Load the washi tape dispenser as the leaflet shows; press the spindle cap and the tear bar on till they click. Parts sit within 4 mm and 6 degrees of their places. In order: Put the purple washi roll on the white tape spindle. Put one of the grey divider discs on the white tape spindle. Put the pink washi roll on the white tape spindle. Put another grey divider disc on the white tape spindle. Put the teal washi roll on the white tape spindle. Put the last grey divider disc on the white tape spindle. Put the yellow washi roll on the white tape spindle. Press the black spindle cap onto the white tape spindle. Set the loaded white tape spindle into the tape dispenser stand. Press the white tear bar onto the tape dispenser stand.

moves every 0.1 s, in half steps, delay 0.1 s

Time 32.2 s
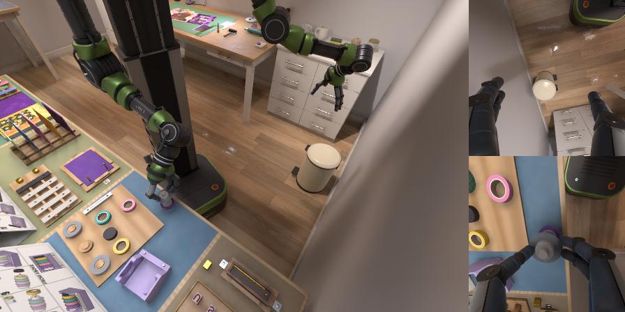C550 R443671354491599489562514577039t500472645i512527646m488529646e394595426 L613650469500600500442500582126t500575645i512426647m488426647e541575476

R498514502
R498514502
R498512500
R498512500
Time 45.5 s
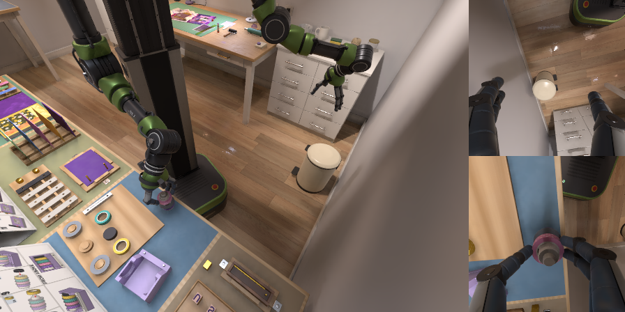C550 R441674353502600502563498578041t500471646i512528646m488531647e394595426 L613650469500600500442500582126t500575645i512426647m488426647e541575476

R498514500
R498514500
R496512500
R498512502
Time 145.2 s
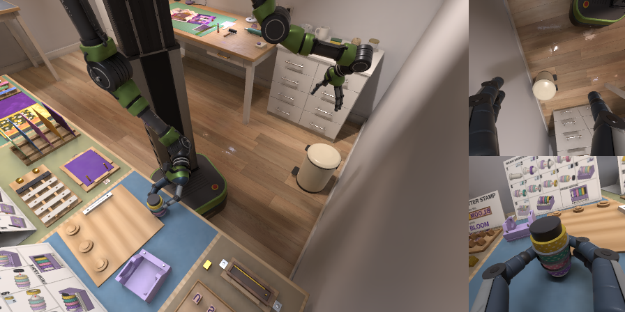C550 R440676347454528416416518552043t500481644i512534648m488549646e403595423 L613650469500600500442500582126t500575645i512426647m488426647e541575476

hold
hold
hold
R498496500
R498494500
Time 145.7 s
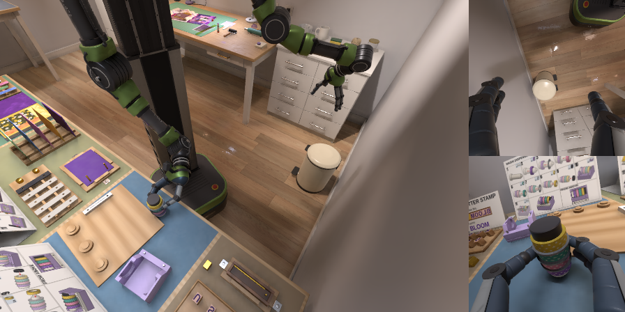C550 R440675347454528416416518552043t500481644i512534648m488549646e402595423 L613650469500600500442500582126t500575645i512426647m488426647e541575476

R498488498500502498500
R500482496500504496500
R500478494503508488500
R500480492505512482500
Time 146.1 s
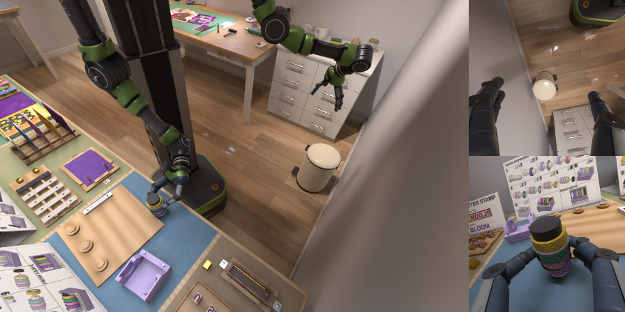C550 R440673346453529416417519553043t500481644i512534648m488549646e401595424 L613650469500600500442500582126t500575645i512426647m488426647e541575476

R500480490505516478500
R501480486507518476500
R501482482507518476500
R501486480507518476500
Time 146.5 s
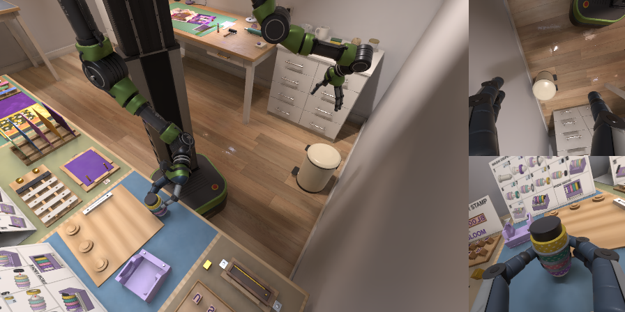C550 R441670344450538422426527561044t500481644i512535648m488549646e398595425 L613650469500600500442500582126t500575645i512426647m488426647e541575476

R501490478507518476500t500498502
R501492478507518474500t500497503
R499494478507518474500t500496503
R499496478507518474500t500499501
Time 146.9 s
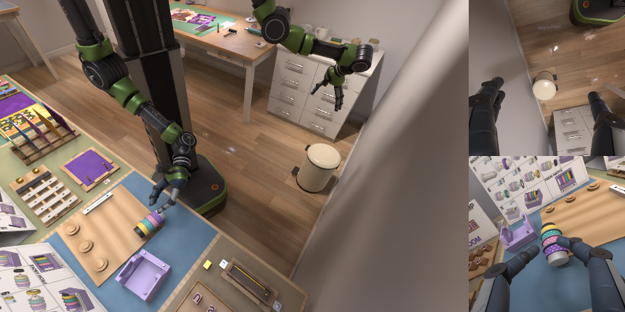C550 R441669340448549430438535570039t500479646i512522646m488549646e398595424 L613650469500600500442500582126t500575645i512426647m488426647e541575476

R498500506498496506500
R497500514495490514500t500501499
hold
R498498502
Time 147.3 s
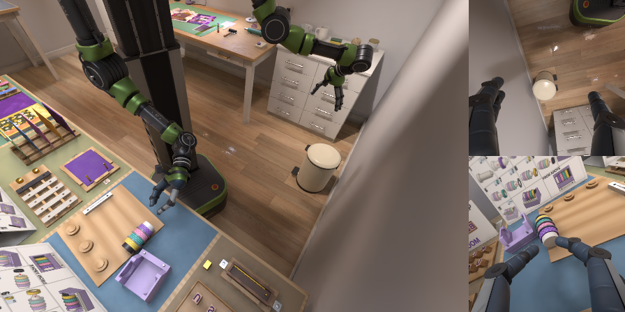C550 R441669340448549430438535570038t500480646i512521645m488549646e398595424 L613650469500600500442500582126t500575645i512426647m488426647e541575476

hold
Rt500486500i500512501m500485500
R496498500500502496500t500477500i500521501m500493500
R496496500500504492500t500472500i500527501m500504500
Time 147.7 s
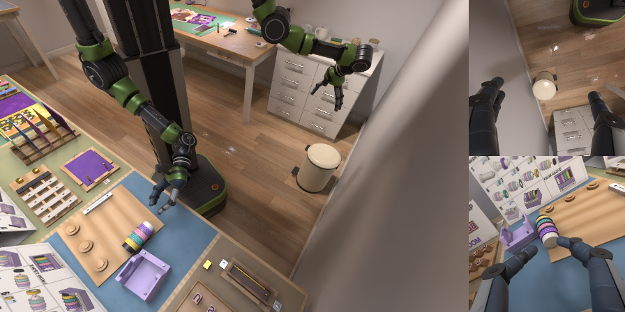C550 R441669340448549430438535570044t500473646i512526646m488542646e398595424 L613650469500600500442500582126t500575645i512426647m488426647e541575476

R496496500501508484500t500472500i500528500m500518500
R496494500501510478500t500473500i500527500m500524501
R494494500501514472500t500479499i500521499m500520500
R494492498504518466500t500488499
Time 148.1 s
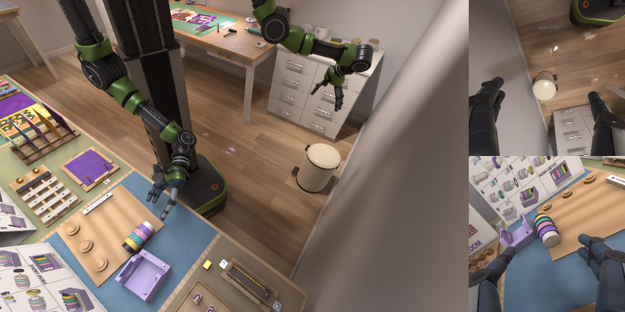C550 R441668340450554433445540573106t500438646i512560647m488561647e397595425 L613650469500600500442500582126t500575645i512426647m488426647e541575476

R494490498504520462500m500505499
R494490498502522460500i500502500
R492490498502522460500
R492490496502522460500
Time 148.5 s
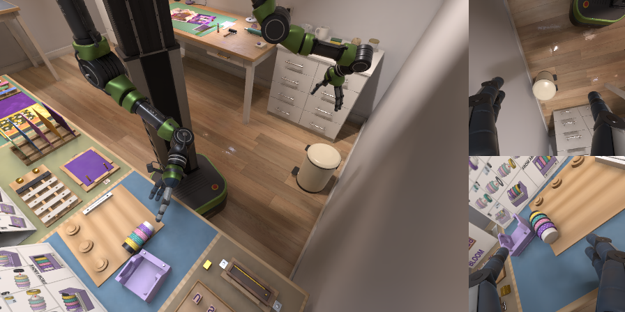C550 R440667340456566439465549580121t500430645i512569646m488569647e395595426 L613650469500600500442500582126t500575645i512426647m488426647e541575476

R492490496502522460500
R492490496502524460500
R490490498502524462500
R490490498502524462500
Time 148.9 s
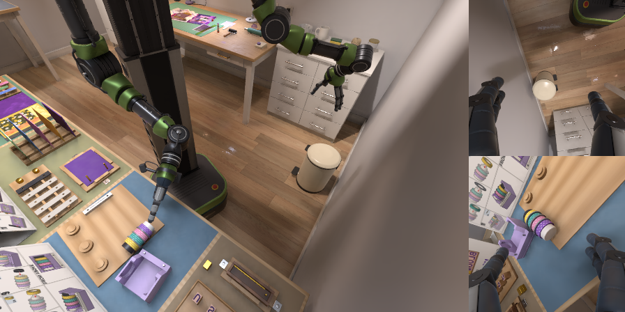C550 R439666339466577446489554584122t500430645i512569647m488569647e392595428 L613650469500600500442500582126t500575645i512426647m488426647e541575476

R490490498500524462500
R492490496500526462500
R492490496500526462500
R492490496502526462500
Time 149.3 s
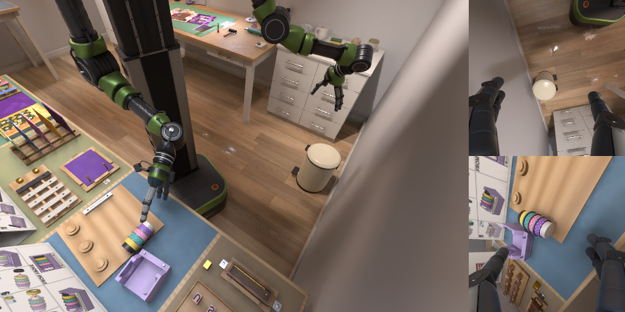C550 R438665339477584450515553583122t500430645i512569647m488569647e390595430 L613650469500600500442500582126t500575645i512426647m488426647e541575475

R490490498502526462500
R490490496502528464500
R490492496502528464500
R490494496500528464500
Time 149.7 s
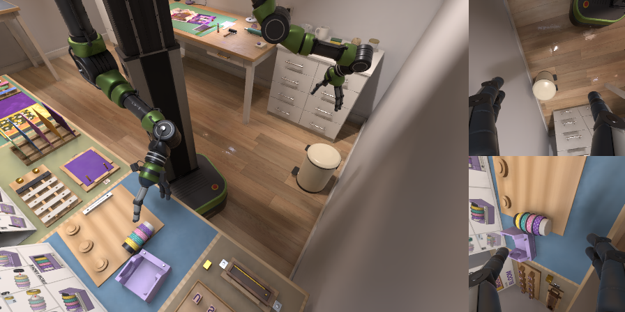C550 R437663338489588454540546579122t500430645i512569647m488569647e388595431 L613650469500600500442500582126t500575645i512426647m488426647e541575475

R490494496500528464500
R490494496500530466500
R490492494502530466500
R490494494502530466500
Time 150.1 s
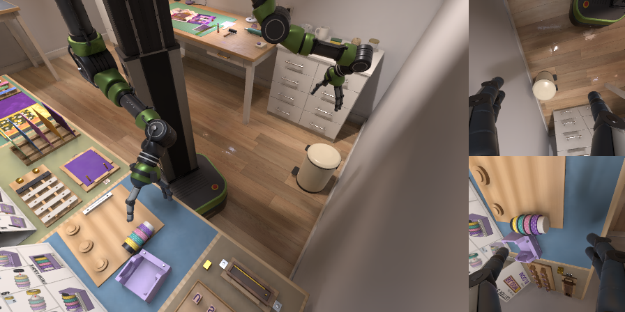C550 R436662338501589455562535570122t500430645i512569647m488569647e388595433 L613650469500600500442500582126t500575645i512426647m488426647e541575476

R490494494502530466500
R490496494502530466500
R490496494499532468500
R488496493499532468500
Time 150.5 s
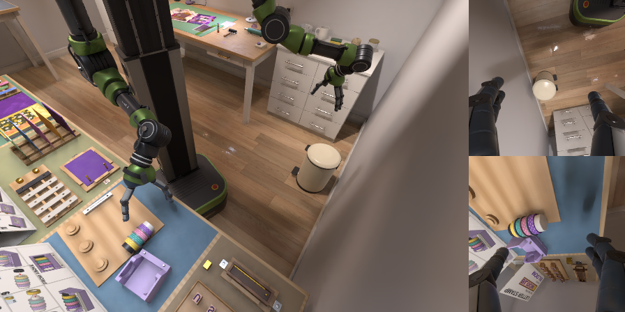C550 R435662336511588455580519557122t500430645i512569647m488569647e387595434 L613650469500600500442500582126t500575645i512426647m488426647e541575475

R488496493501534468500
R488496493501532468500
R490496494501534470500
R490498494501534470500
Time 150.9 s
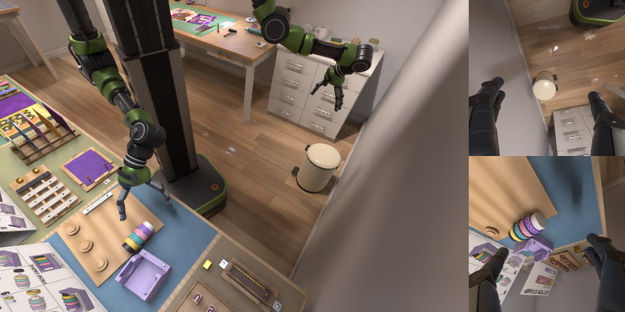C550 R434661335519586452592502540122t500430645i512569647m488569647e388594435 L613650469500600500442500582126t500575645i512426647m488426647e541575475

R490498492503534470500
R490500492503534470500
R490500492503536470500
R492500494501536472500
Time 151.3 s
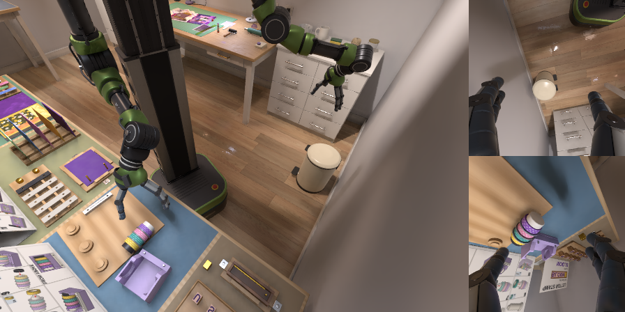C550 R433661334524583449597484520122t500430645i512569647m488569647e388595435 L613650469500600500442500582126t500575645i512426647m488426647e541575475

R492498494503536472500
R492498494503536474500
R490500492503536472500
R490502492505536474500
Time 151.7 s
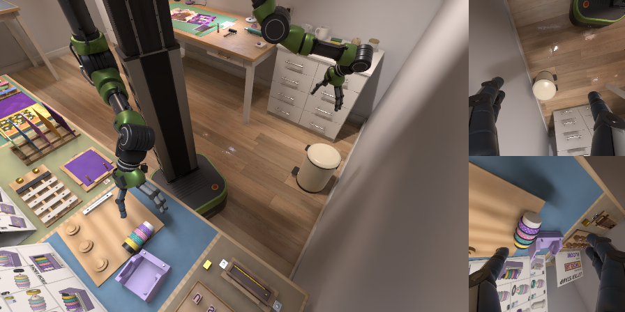C550 R432661333525579444595468498122t500430645i512569647m488569647e389595434 L613650469500600500442500582126t500575645i512426647m488426647e541575475

R490502492505536474500
R492500492505538474500
R490500492505538474500
R490500492507538476500
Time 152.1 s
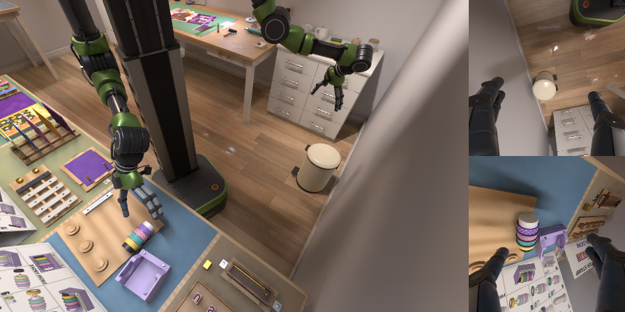C550 R431661331525577441585454476122t500430645i512569647m488569647e390595433 L613650469500600500442500582126t500575645i512426647m488426647e541575476

R492502492507538476500
R494502492507538476500
R494502492509538476500
R492500492509538478500
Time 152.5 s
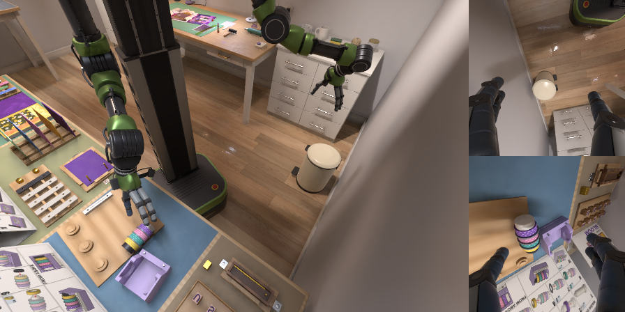C550 R431662329522576438569444455122t500430645i512569647m488569647e392595432 L613650469500600500442500582126t500575645i512426647m488426647e541575476

R492500492511540478500
R492502492511540480500
R492502490511540480500
R492504492513538481500
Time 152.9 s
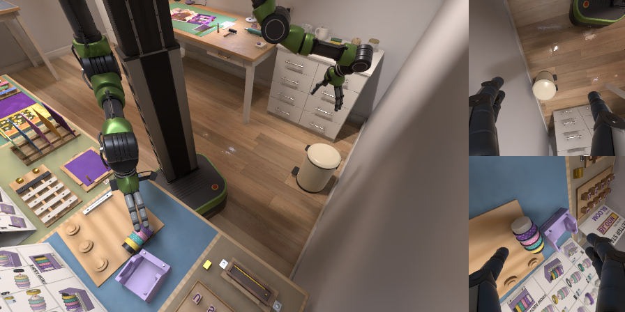C550 R430662328516577439549439437122t500430645i512569647m488569647e393595429 L613650469500600500442500582126t500575645i512426647m488426647e541575476

R492504492513538481500
R492504490515540481500
R492504490515540483500
R492506492517538483500
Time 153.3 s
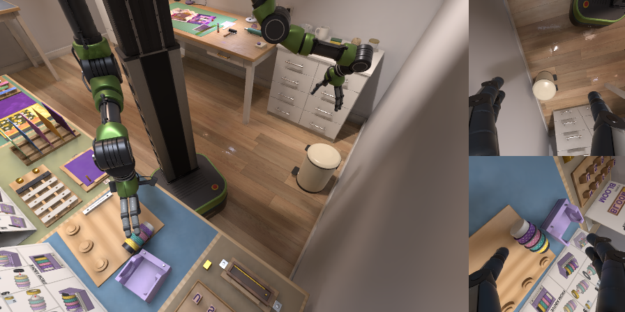C550 R429663326511580442524441423122t500430645i512569647m488569647e395595425 L613650469500600500442500582126t500575645i512426647m488426647e541575476

R492506492519538485500
R494506492521538485500
R494504492521538485500
R494506492523538487500
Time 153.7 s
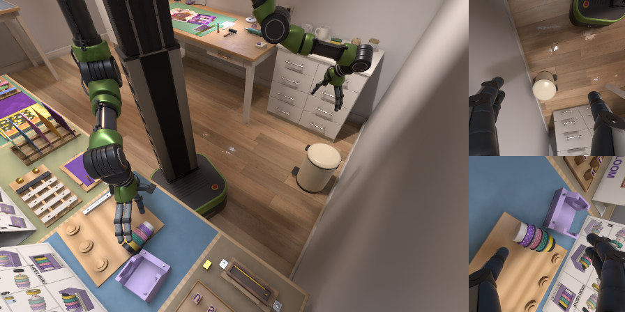C550 R428664324506586449500449414122t500430645i512569647m488569647e397595419 L613650469500600500442500582126t500575645i512426647m488426647e541575476

R492506492525536487500
R492506492525536489500
R492506492527536489500
R494506492528534491500
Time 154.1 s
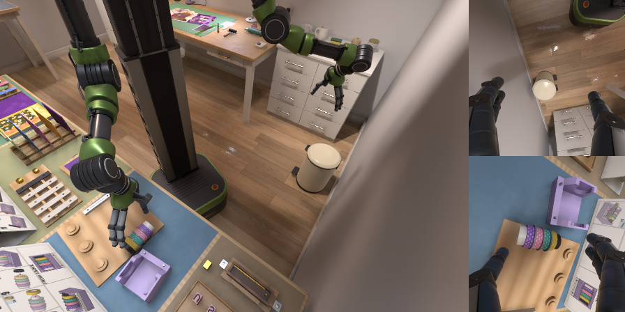C550 R427665323502592461476463410122t500430645i512569647m488569647e398594412 L613650469500600500442500582126t500575645i512426647m488426647e541575476

R494508492530532491500
R496508492532530493500
R496508492534530494500
R496506494532526495500
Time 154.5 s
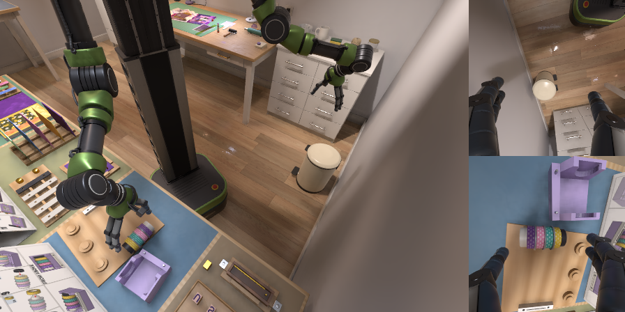C550 R427667322500598479457481412122t500430645i512569647m488569647e400592402 L613650469500600500442500582126t500575645i512426647m488426647e541575476

R496506494530522497500
R496504496524516499500
R496502498518510499500
R496500500512506501500
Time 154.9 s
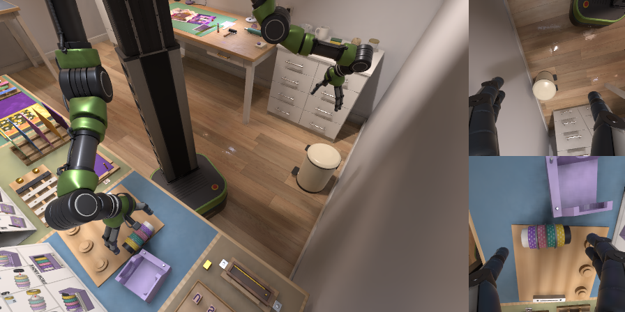C550 R426668321500600496446497416122t500430645i512569647m488569647e401588391 L613650469500600500442500582126t500575645i512426647m488426647e541575476

hold
hold
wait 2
R498500502
R498504502
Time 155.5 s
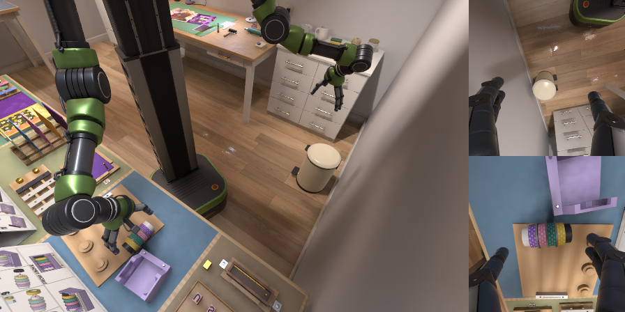C550 R426668321500600500444500417122t500430645i512569647m488569647e401586387 L613650469500600500442500582126t500575645i512426647m488426647e541575476

R498508502
R498510502
R498512502
R498512502
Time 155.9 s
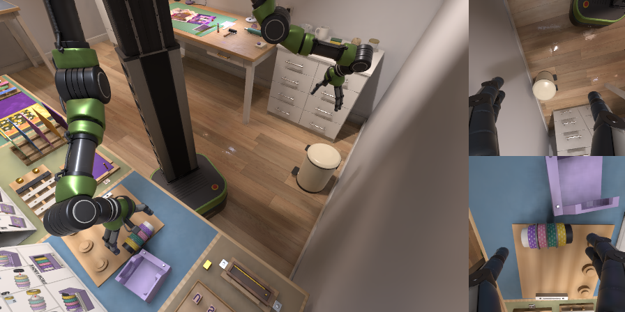C550 R426669321500600500444500417122t500430645i512569647m488569647e401586387 L613650469500600500442500582126t500575645i512426647m488426647e541575476

R498512500
R498512500
R498512502
R498512502
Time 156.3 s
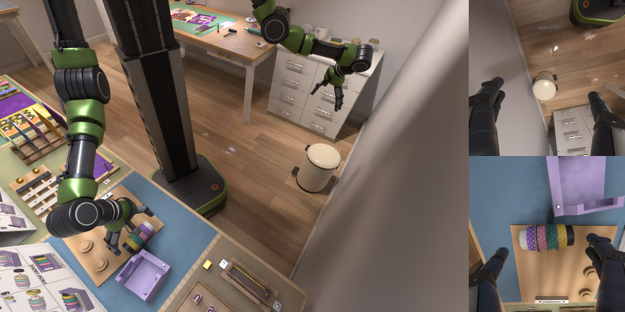C550 R426672321500600500444500417122t500430645i512569647m488569647e401586386 L613650469500600500442500582126t500575645i512426647m488426647e541575476

R498514502500498498500
R498514500
R498512500
R498512502
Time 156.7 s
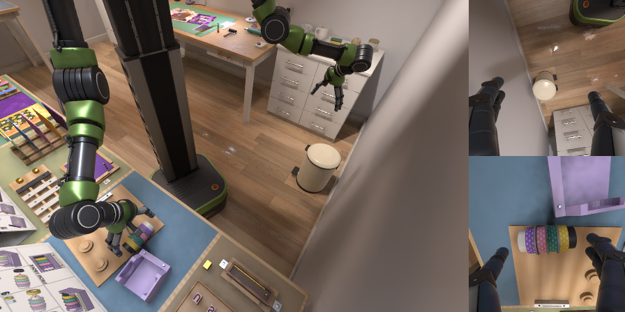C550 R426674321500600500445500417122t500430645i512569647m488569647e402585384 L613650469500600500442500582126t500575645i512426647m488426647e541575476

R498514502
R498514502
R498512502
R498508502
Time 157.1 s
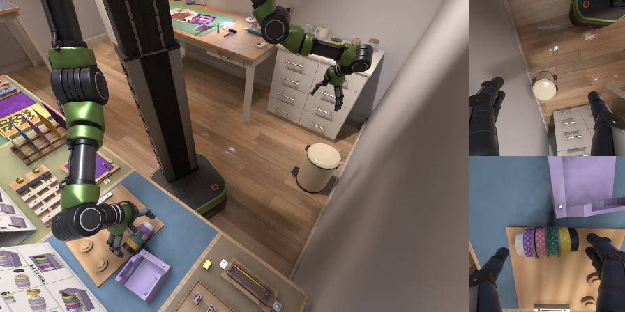C550 R426677321500600500445500416122t500430645i512569647m488569647e402584383 L613650469500600500442500582126t500575645i512426647m488426647e541575476

R498506502
hold
hold
hold
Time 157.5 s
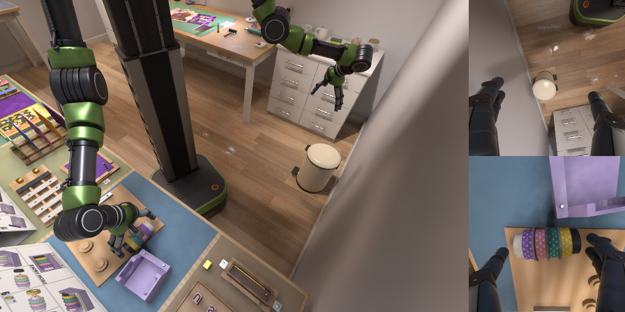C550 R426679321500600500445500417122t500430645i512569647m488569647e402584382 L613650469500600500442500582126t500575645i512426647m488426647e541575476

Rt500505500i500495500m500495500
hold
Rt500505500i500495500m500495500
Rt500505500i500495500m500495500
Rt500505500i500495500m500495500
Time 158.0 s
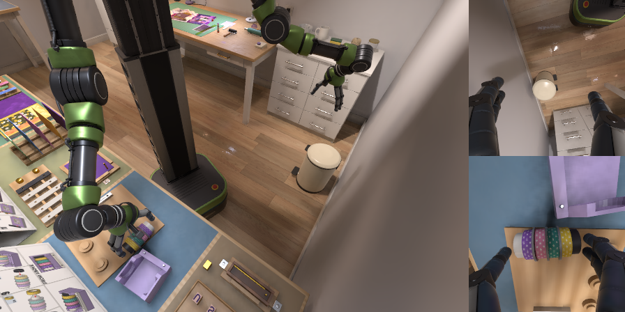C550 R426679321500600500445500417111t500435645i512564647m488564647e402584382 L613650469500600500442500582126t500575645i512426647m488426647e541575476

Rt500505500i500495500m500495500
Rt500505500i500495500m500495500
Rt500505500i500495500m500495500
Rt500505500i500495500m500495500
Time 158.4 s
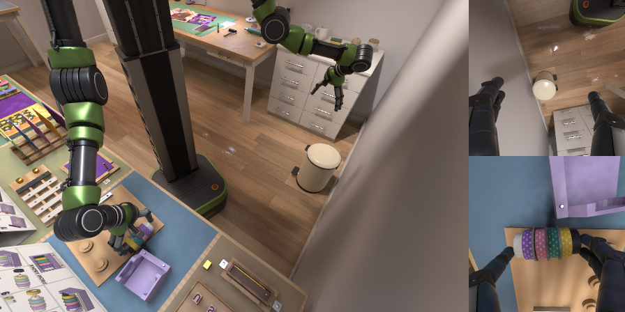C550 R426679321500600500445500417099t500441646i512558647m488558647e402584382 L613650469500600500442500582126t500575645i512426647m488426647e541575476

Rt500500501i500499500m500499500
Rt500504501i500497501m500497501
Rt500509501i500494501m500494501
Rt500515500i500490501m500490501
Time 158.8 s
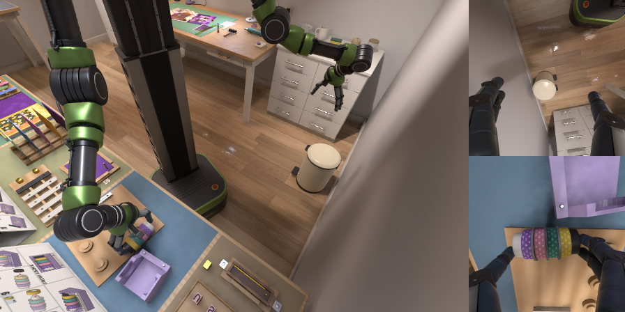C550 R426679321500600500445500417095t500444646i512556647m488556647e402584382 L613650469500600500442500582126t500575645i512426647m488426647e541575476

Rt500515500i500489501m500489501
Ri500488500m500488500
Ri500488501m500488501
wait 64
R498494500
R500490500
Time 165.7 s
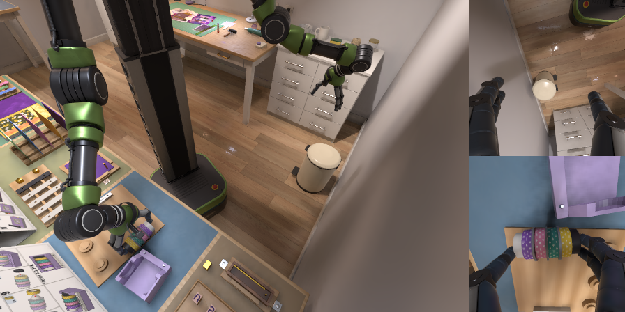C550 R426679321500600500445500417093t500445646i512556647m488555647e402584382 L613650469500600500442500582126t500575645i512426647m488426647e541575476

R500484502
R500476502
R500468502
R498462500500502500500
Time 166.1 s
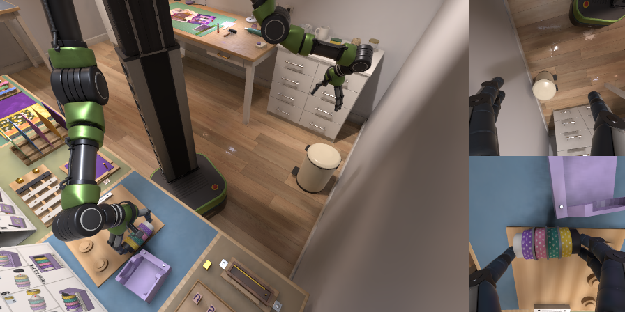C550 R426676321500600500445500417093t500445646i512556647m488555647e402585383 L613650469500600500442500582126t500575645i512426647m488426647e541575476

R498458502500508500500
R498456500500516500500
R498462500500524500500
R500466496500528500500
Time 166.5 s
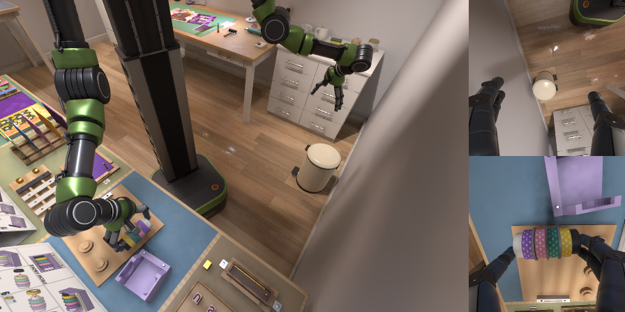C550 R426670321500600500441500419093t500445646i512556647m488555647e401586387 L613650469500600500442500582126t500575645i512426647m488426647e541575476

R500472494500530500500
R502476490500530500500
R503480488500530500500
R503482484500532500500
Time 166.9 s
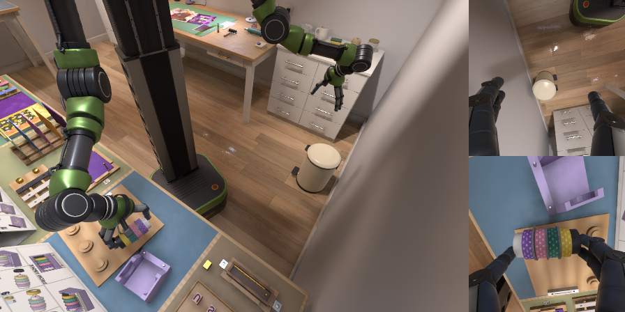C550 R427665319500600500428500430093t500445646i512556647m488555647e400588390 L613650469500600500442500582126t500575645i512426647m488426647e541575476

R503486484500532500500
R503488484500532500500
R503490484500530498500
R505492484498530498500
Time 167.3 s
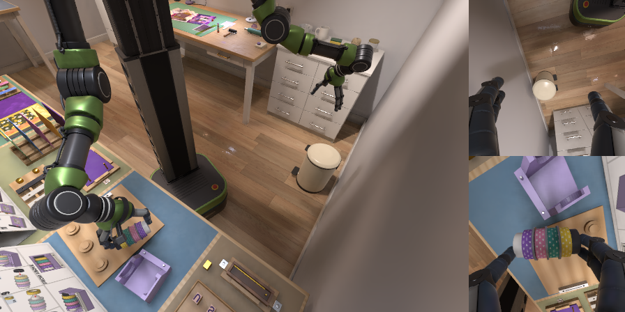C550 R428662316500600501416500446093t500445646i512556647m488555647e400588390 L613650469500600500442500582126t500575645i512426647m488426647e541575476

R505494482498530500500
R505496482500530500500
R505498482500530500500
R505498482500530500500
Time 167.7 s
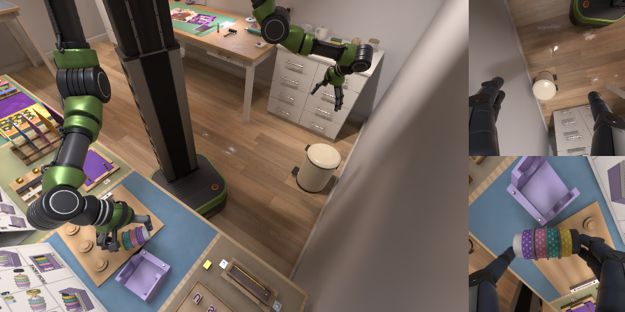C550 R429661313500600500407500462093t500445646i512556647m488555647e399588390 L613650469500600500442500582126t500575645i512426647m488426647e541575476

R505498482498532500500
R505496482498532500500
R505498484498532500500
R505498484500530500500
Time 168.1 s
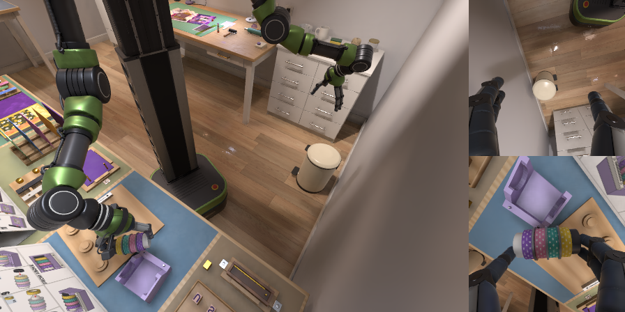C550 R430661310500600500402500481093t500445646i512556647m488555647e399588390 L613650469500600500442500582126t500575645i512426647m488426647e541575476

R505498482500530500500
R505496480500530500500
R505496482498530500500
R505496482498530498500
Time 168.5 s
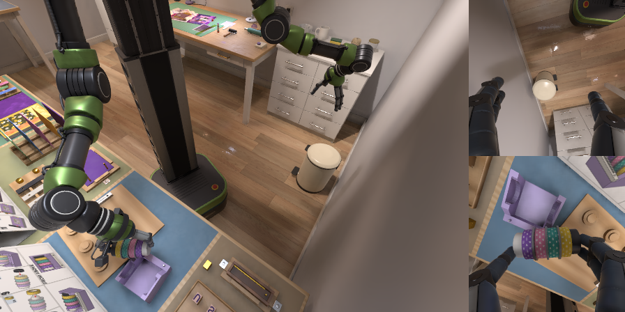C550 R431661306500600501400500499093t500445646i512556647m488555647e400588390 L613650469500600500442500582126t500575645i512426647m488426647e541575476

R505498482498532498500
R505498482500532500500
R505498480500530500500
R505496478498530500500
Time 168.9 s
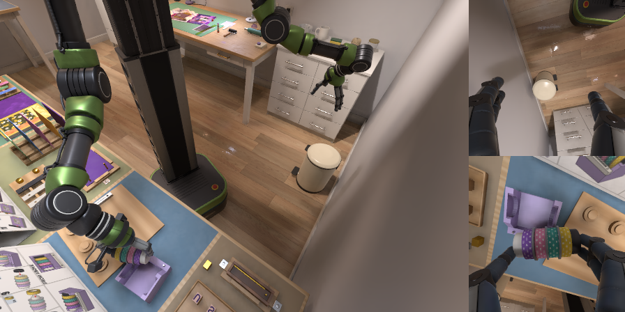C550 R432661303500600500402500519093t500445646i512556647m488555647e400588390 L613650469500600500442500582126t500575645i512426647m488426647e541575476

R505498476498530500500
R507498474498530500500
R509500472500530500500
R509504468500528500500
